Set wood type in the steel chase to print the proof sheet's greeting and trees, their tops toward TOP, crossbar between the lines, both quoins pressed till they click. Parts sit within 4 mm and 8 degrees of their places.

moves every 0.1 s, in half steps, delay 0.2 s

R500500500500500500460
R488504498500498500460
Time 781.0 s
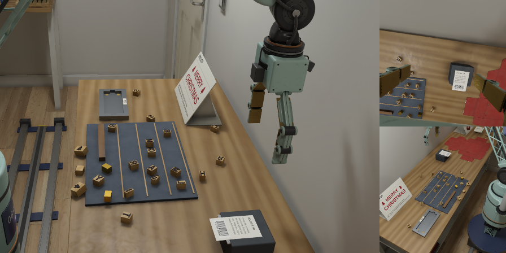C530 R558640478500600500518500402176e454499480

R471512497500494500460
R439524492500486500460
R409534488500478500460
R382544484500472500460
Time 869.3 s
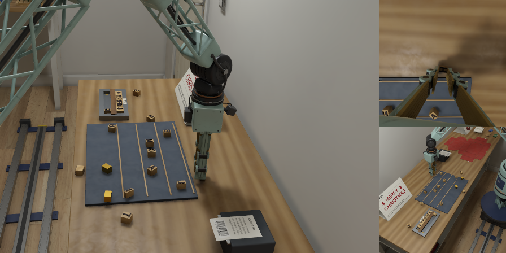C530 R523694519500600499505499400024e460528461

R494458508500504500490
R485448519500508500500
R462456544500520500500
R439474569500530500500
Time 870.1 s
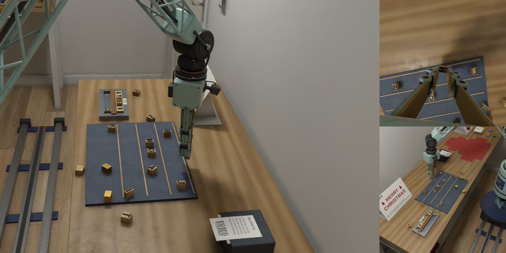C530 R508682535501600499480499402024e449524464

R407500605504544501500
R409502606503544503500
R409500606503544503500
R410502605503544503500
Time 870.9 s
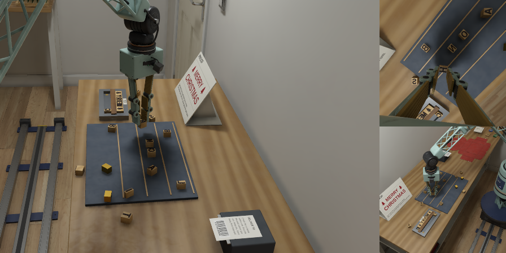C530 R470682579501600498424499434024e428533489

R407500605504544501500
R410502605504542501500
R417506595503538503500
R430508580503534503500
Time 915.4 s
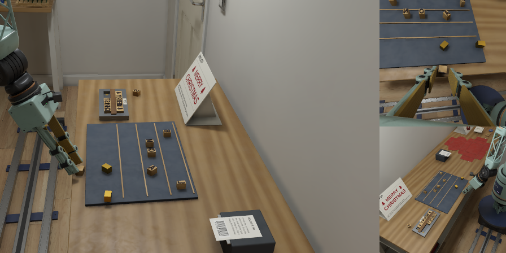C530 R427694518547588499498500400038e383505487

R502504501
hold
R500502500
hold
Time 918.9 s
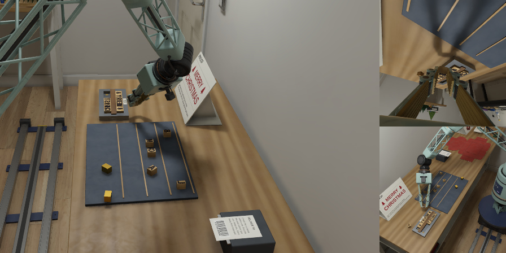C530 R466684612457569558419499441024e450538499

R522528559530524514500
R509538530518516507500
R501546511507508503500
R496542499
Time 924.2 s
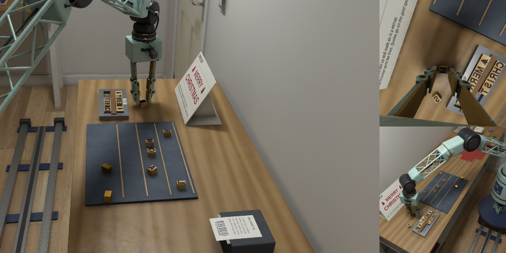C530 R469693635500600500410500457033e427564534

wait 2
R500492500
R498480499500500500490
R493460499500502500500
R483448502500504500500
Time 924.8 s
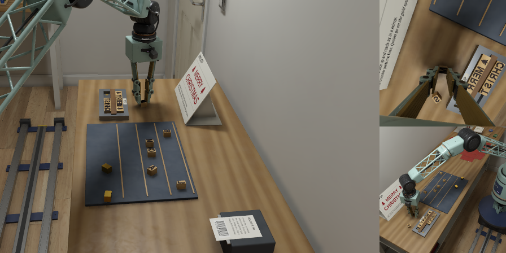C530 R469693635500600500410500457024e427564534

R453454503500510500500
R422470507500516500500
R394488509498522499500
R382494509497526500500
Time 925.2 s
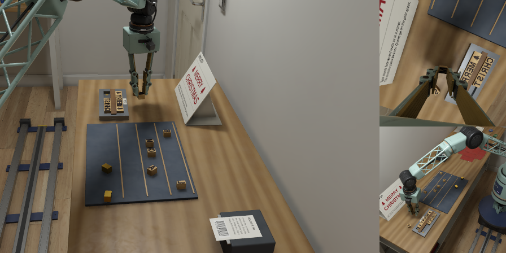C530 R465684635500600501408500460024e424559531

R387504509499524502500
R404506507500520503500
R437508505500514503500
R467512502
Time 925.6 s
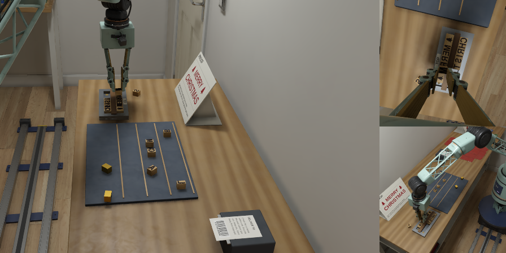C530 R442683636501600500403501476024e411552532

R489508501499502504500
hold
hold
hold
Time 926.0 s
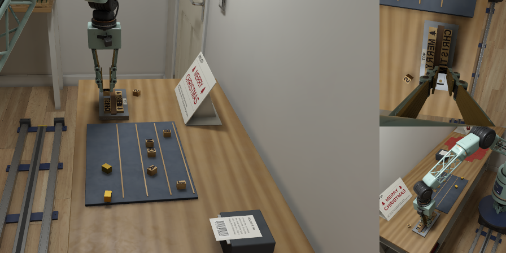C530 R433685637501600500401501483024e406552533

R500510500
R500518500
R501520498
R501512498
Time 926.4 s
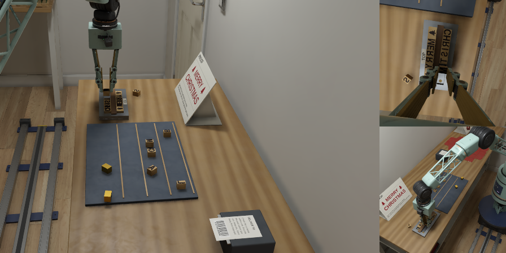C530 R433685637500600500401500483024e406552533

R504506498
R505502497
R505502494
R503504493
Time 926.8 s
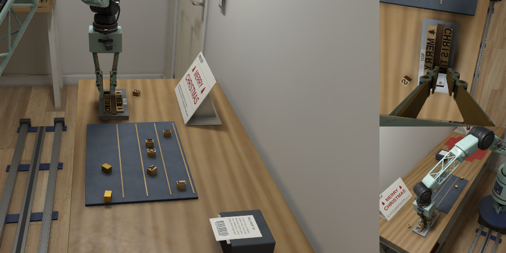C530 R433688637500600500401500483024e407553534

R502510494
R500512497
R500512500
R500510500
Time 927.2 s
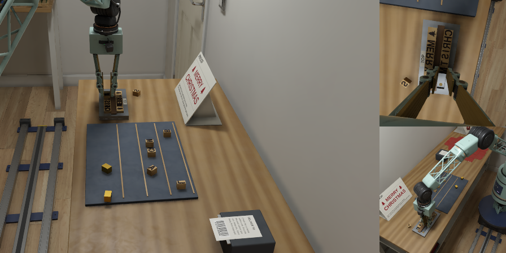C530 R434689636500600500401500483024e407553533

hold
hold
hold
R500500500500500500515
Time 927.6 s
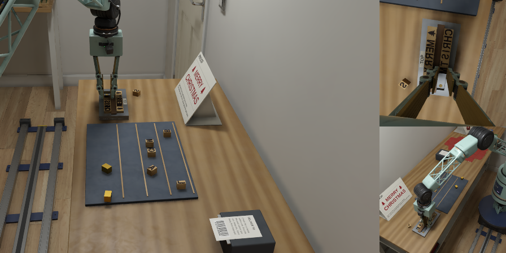C530 R434691636500600500401500483024e407554534

R500498500500500500508
R500496500
R500494500
R500492500
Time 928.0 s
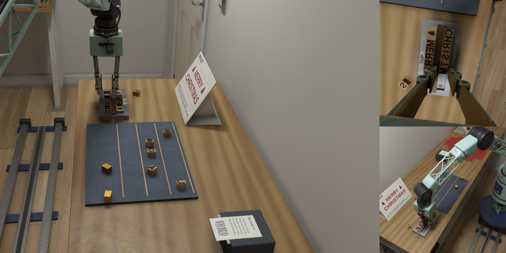C530 R434691636500600500401500483039e407554533

R500490497
R504484488500498500500
R513482472500496500513
R528484437500490500500
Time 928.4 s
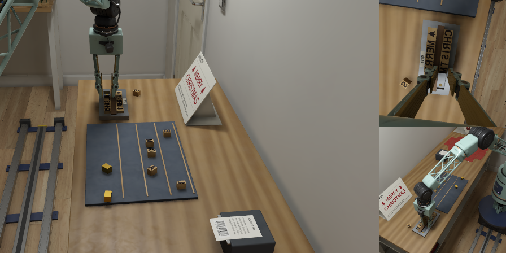C530 R434689635500600500401500483033e407553533

R541490405500484500500
R552494382500480500500
R555496372499478502500
R557498366497476500500
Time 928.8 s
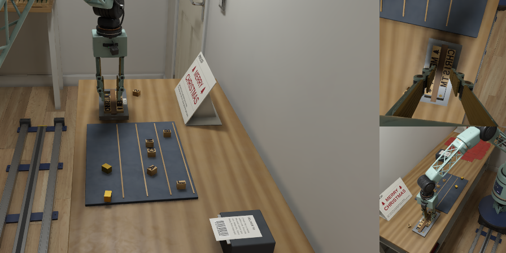C530 R441687621500600501403500474046e410543525

R559498365496476499500
R559498367496476499500
R559498367494478501500
R559498367494478501500
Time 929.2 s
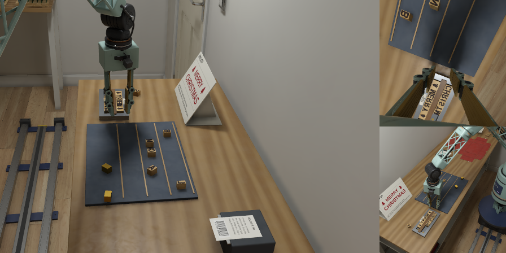C530 R453686593500600502409501458046e416529509

R559500367496476499500
R557498366496476499500
R556498368494478498500
R557500366493478499500
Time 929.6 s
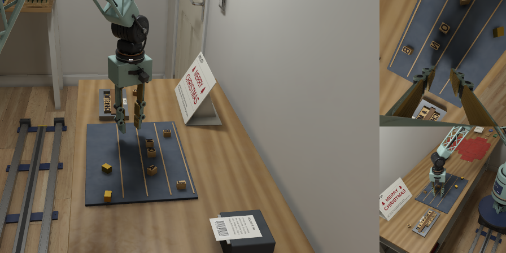C530 R465686566500600503418501443046e423519493

R559500367494476501500
R558500372496478499500
R552500382494480498500
R539500411494484498500
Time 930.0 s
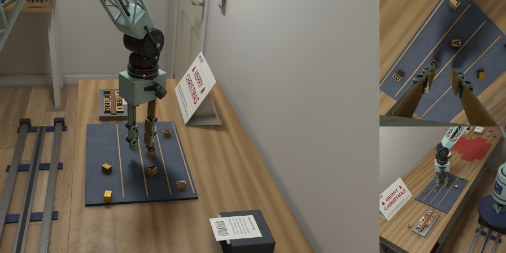C530 R476686542499600502427501432046e430512478

R527500442493490499500
R513500472
R506500492496498499500
hold
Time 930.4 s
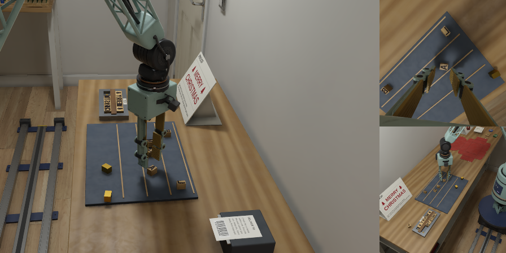C530 R484686521499600502436501423046e434509468

hold
hold
hold
R499512502498502499491
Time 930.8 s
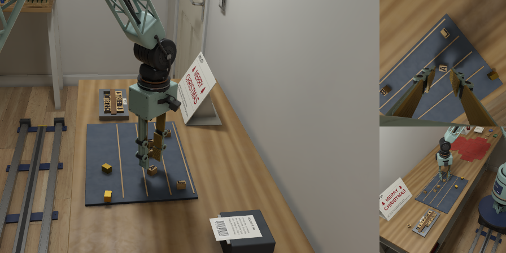C530 R485686521500600500436500423046e435509468

R499522502
R499526502
R498520499
R500512500
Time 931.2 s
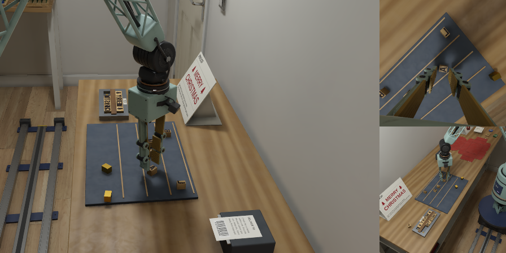C530 R485689521500600500436500424037e435510469

R500506500500500500481
R500502500
R500502500
hold
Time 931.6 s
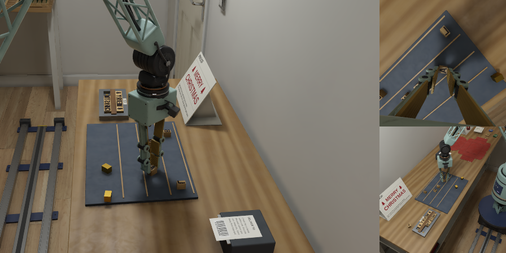C530 R485691521500600499436500424025e437511471

hold
R500494500
R499482502500500500490
R496466512500502500500
R490456528500504500500
R475466559500510500500
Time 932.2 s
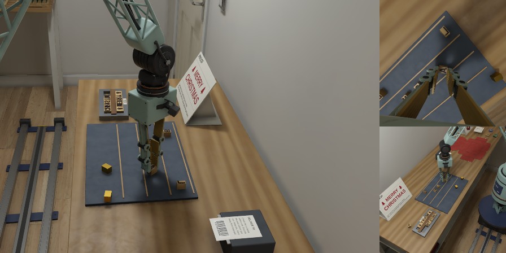C530 R484690521500600500436500424024e436511470

R461482589500514500500
R452494616500518500500
R446498626502520501500
R444502632503522503500
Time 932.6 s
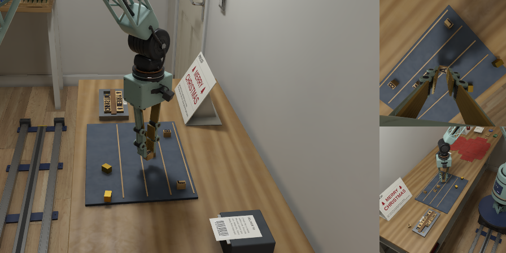C530 R481683529501600500432500427024e430509473

R444502632504522501500
R445502631504520501500
R444502629506520502500
R445502631506522502500
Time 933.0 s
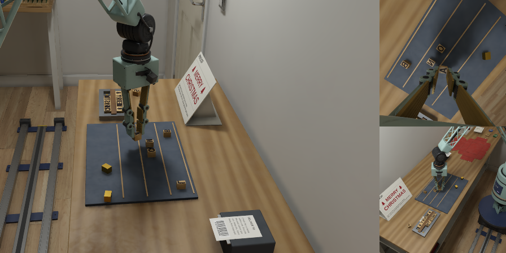C530 R468683559501600497420499440024e424516488

R446502634506522502500
R445502631504522501500
R447502632506522499500
R446502634506520499500
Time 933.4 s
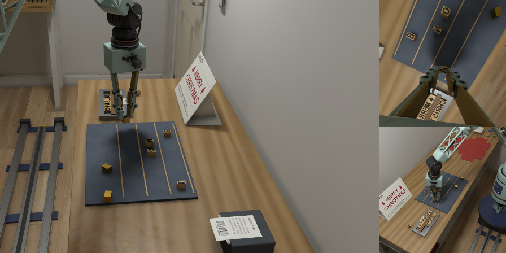C530 R456682586500600497412499453024e418525503

R444502632507520501500
R445504631506522502500
R446502629504522501500
R451508620504518501500
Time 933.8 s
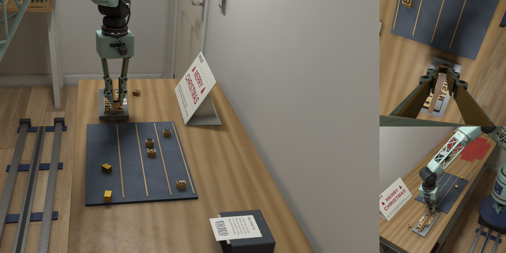C530 R445682613501600497406500467024e412537519

R458512602506516499500
R474512569507512501500
R485512537
R497506513
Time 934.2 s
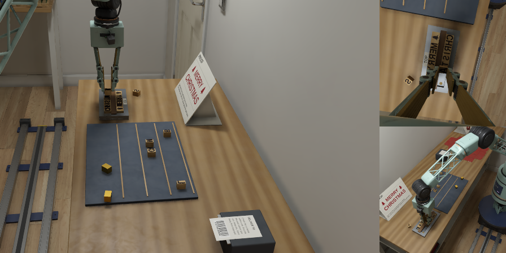C530 R434683637500600497402500480024e407554534

R500504503
R503500500
hold
hold
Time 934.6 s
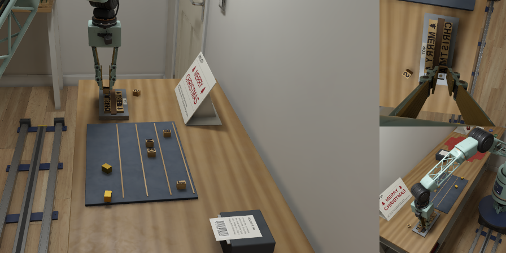C530 R432685642500600500401500483024e406556536

hold
R500510500
R500520500
R501522498
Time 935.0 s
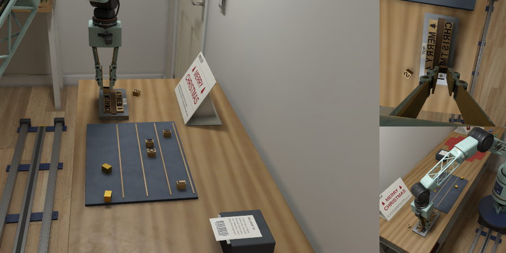C530 R432685642500600500401500483024e406556536

R501512498
R504504498
R507502498
R507504495
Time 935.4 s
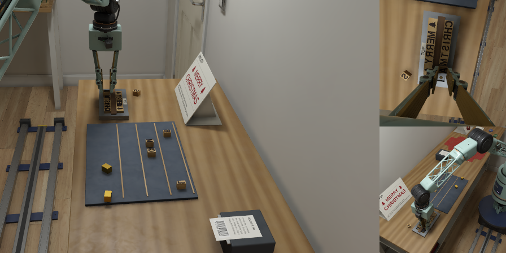C530 R432688642500600500401500483024e406558536

R502506494
R502510494
R501512496
R500512497
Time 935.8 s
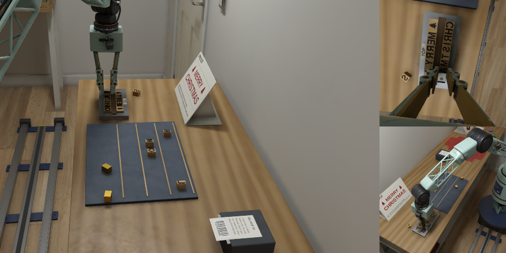C530 R433689641499600500401499483024e407557536

R500508500
R500504500
R500502500
hold
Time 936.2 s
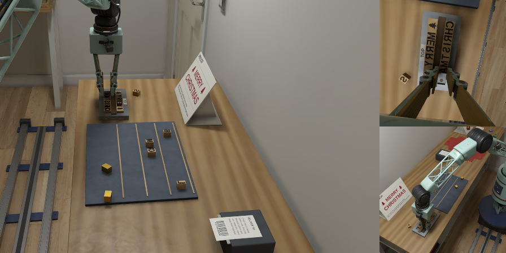C530 R433691640500600500401499483024e407558536

hold
R500498500500500500515
R500498500500500500508
R500496500
R500494500
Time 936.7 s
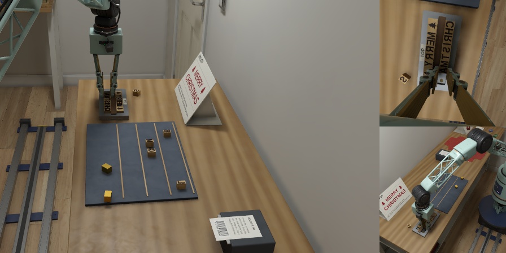C530 R433691640500600500401500483025e407558536

R500492500
R500490500
R502486501500494500500
R505482504500484500513
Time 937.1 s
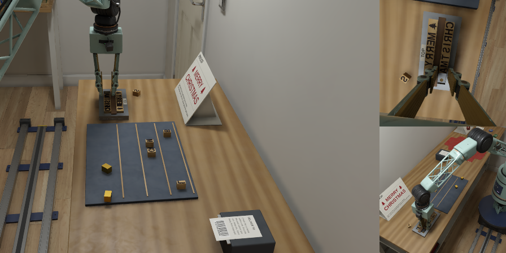C530 R433690640500600500401500483033e407557536

R513484506500466500500
R521492509498446499500
R526498513500432500500
R527500514500424500500
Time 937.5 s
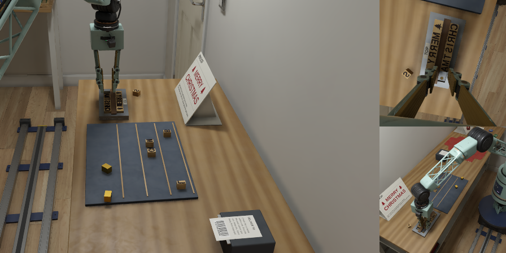C530 R434687641500600500404500471037e407557536

R530500514500422500500
R530500517500420500500
R531502515500420500500
R530500514501422498500
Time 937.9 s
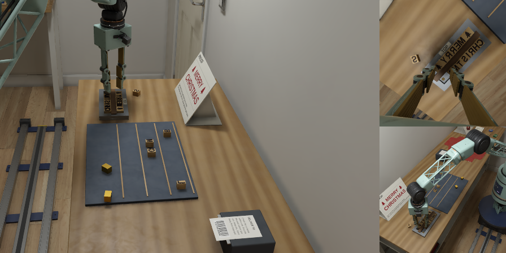C530 R440686644500600500432500426046e410561538

R528500513503422500500
R529502516501422498500
R530502514500422500500
R529500516500420500500
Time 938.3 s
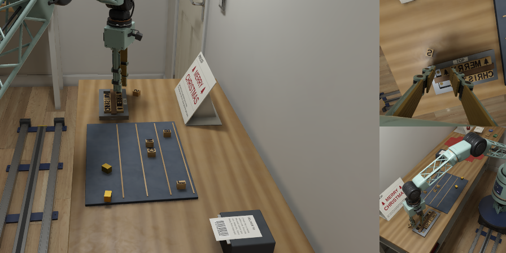C530 R446686647500600500484500401046e414566539

R530500514501420498500
R530502514501422498500
R530500514500422500500
R529500516500422500500
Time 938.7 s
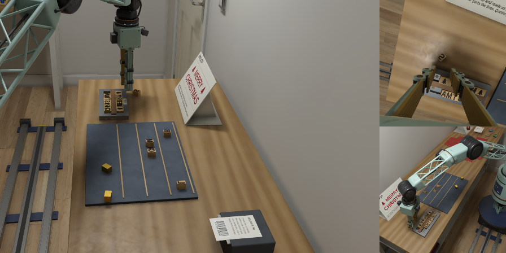C530 R452686650500600500541500409046e417572542

R524506515500428500500
R523508513503440500500
R518510507503460500500
R510510503501478498500
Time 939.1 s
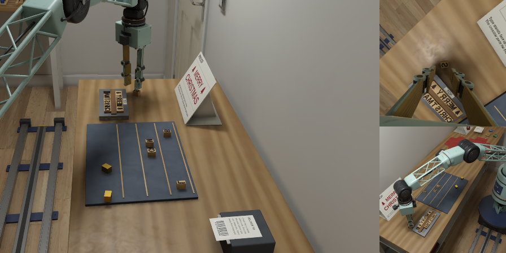C530 R457686653500600499579500439046e421579544

hold
hold
hold
R500512500500500500491
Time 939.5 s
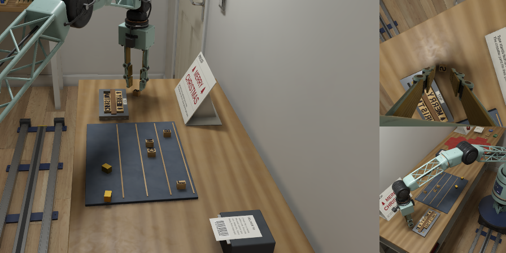C530 R460688654500600500593500462046e422581545

R500524500
R500528500
R500520500
R500512500
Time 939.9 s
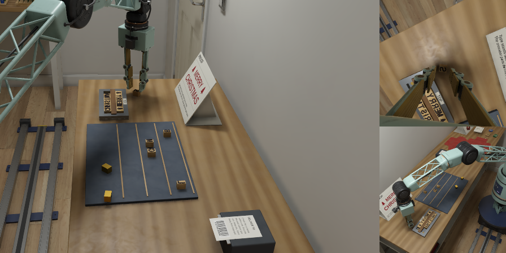C530 R460691654500600500593500462037e422582545

R500508500500500500481
hold
R500502500
hold
